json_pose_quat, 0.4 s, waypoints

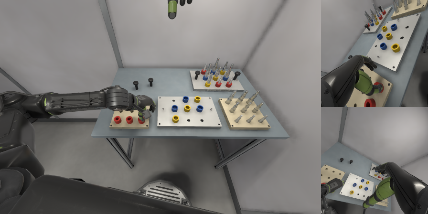R 424 44 495, 0 0 -100, 100 0 0, 96, tips 15 -12 123, 21 106 124, 4 106 125, -13 107 122, -28 104 102. L 420 140 79, 1 -1 -100, -92 40 -1, 53, tips 15 -13 124, 24 -80 125, 7 -81 126, -10 -40 64, -22 -39 59. Base. Camera 98 16 550, 62 11 -77, 18 -98 0
{"right": {"position": [0.424, 0.044, 0.495], "rotation": [0.000, -0.707, -0.707, 0.001], "gripper": 0.096, "thumb": [0.015, -0.012, 0.123], "index": [0.021, 0.106, 0.124], "middle": [0.004, 0.106, 0.125], "ring": [-0.013, 0.107, 0.122], "little": [-0.028, 0.104, 0.102]}, "left": {"position": [0.420, 0.140, 0.079], "rotation": [0.003, -0.548, 0.837, -0.007], "gripper": 0.053, "thumb": [0.015, -0.013, 0.124], "index": [0.024, -0.080, 0.125], "middle": [0.007, -0.081, 0.126], "ring": [-0.010, -0.040, 0.064], "little": [-0.022, -0.039, 0.059]}, "base": [0.000, 0.000, 0.000]}

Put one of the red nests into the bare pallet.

{"right": {"position": [0.424, 0.043, 0.495]}, "left": {"position": [0.413, 0.176, 0.062], "rotation": [0.002, -0.554, 0.833, -0.007], "thumb": [0.016, -0.013, 0.124], "middle": [0.007, -0.081, 0.125], "ring": [-0.010, -0.040, 0.066], "little": [-0.021, -0.040, 0.059]}}
